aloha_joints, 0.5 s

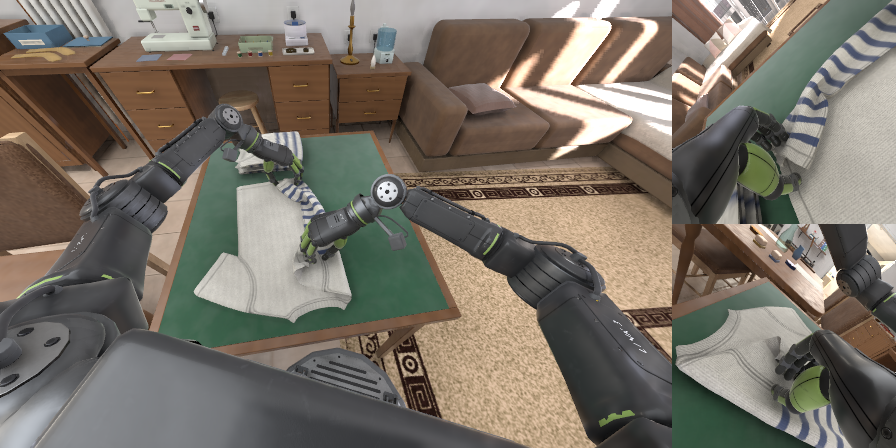R joints 64 14 -76 90 106 -63 -57, 345 136 771, -13 22 -97, -48 84 26, 13, tips 15 33 124, 21 61 125, 4 61 125, -13 62 122, -28 63 109. L joints 64 45 -54 60 102 -76 -66, 575 313 768, 3 -7 -100, -33 94 -8, 46, tips 15 -16 124, 21 -77 125, 4 -78 125, -12 -78 121, -28 -80 109. Torso joints 280. Base. Head 14 52. Camera 95 42 1244, 60 13 -79, 24 -97 2
[1.117, 0.790, -0.948, 1.042, 1.785, -1.329, -1.154, 0.48, 0.015, -0.016, 0.124, 0.021, -0.077, 0.125, 0.004, -0.078, 0.125, -0.012, -0.078, 0.121, -0.028, -0.080, 0.109, 1.116, 0.242, -1.325, 1.573, 1.857, -1.095, -0.994, 0.13, 0.015, 0.033, 0.124, 0.021, 0.061, 0.125, 0.004, 0.061, 0.125, -0.013, 0.062, 0.122, -0.028, 0.063, 0.109, 0.280, 0.000, 0.000, 0.000, 0.245, 0.907]

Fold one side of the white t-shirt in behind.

[1.111, 0.787, -0.955, 1.065, 1.757, -1.284, -1.087, 0.65, 0.015, -0.006, 0.124, 0.021, -0.084, 0.125, 0.004, -0.085, 0.125, -0.012, -0.085, 0.121, -0.027, -0.087, 0.109, 1.186, 0.196, -1.390, 1.601, 1.756, -1.081, -0.839, 0.41, 0.015, 0.016, 0.124, 0.021, 0.072, 0.125, 0.004, 0.073, 0.126, -0.013, 0.072, 0.122, -0.028, 0.073, 0.109, 0.280, 0.000, 0.000, 0.000, 0.245, 0.907]
